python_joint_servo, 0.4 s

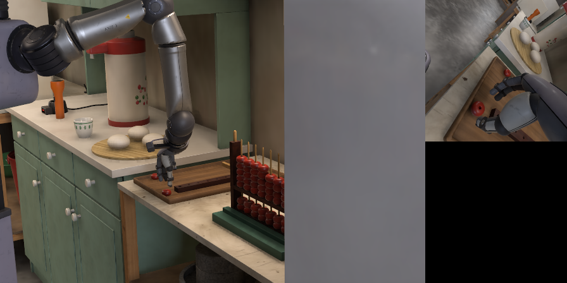R joints 125 41 -27 112 -111 40 5, 317 -306 50, 0 0 -100, 51 86 0, 40, tips 13 13 105, 20 66 105, 6 65 105, -8 34 56. Torso joints 828. Base. Camera -1053 -1510 628, 77 59 -25, 60 -80 -3
arm.servo_j([2.182, 0.710, -0.464, 1.946, -1.938, 0.696, 0.096])
arm.gripper.move(0.040)
arm.move_thumb(0.013, 0.013, 0.105)
arm.move_index(0.020, 0.066, 0.105)
arm.move_middle(0.006, 0.065, 0.105)
arm.move_ring(-0.008, 0.034, 0.056)
torso.move(0.828)
base.move(0.000, 0.000, 0.000)

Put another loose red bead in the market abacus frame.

arm.servo_j([2.085, 0.770, -0.379, 1.881, -1.939, 0.662, 0.074])
arm.gripper.move(0.041)
arm.move_thumb(0.013, 0.012, 0.105)
arm.move_ring(-0.008, 0.034, 0.055)
